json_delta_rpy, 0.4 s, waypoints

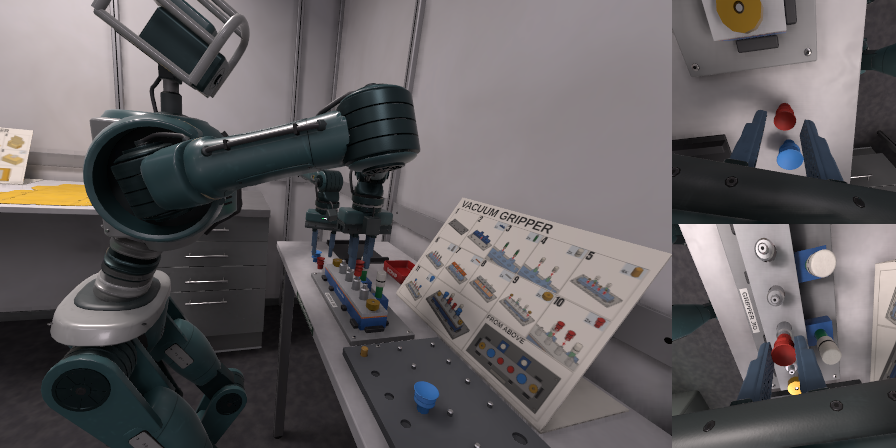R 420 -112 98, -1 0 -100, 100 3 -1, 23. L 402 123 40, 0 1 -100, -94 34 1, 37. Base. Camera 149 -727 345, 31 92 -24, 95 -29 10

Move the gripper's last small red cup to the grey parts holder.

{"right": {"position": {"x": -2.3, "y": -40.2, "z": 17.6}, "grip": 0.09}, "left": {"position": {"x": 6.4, "y": -34.5, "z": 36.4}, "rotation": {"roll": -0.3, "pitch": 0.5, "yaw": -52.8}}, "base": {"forward": 0.1, "left": 0.0, "turn_left": 0.0}}
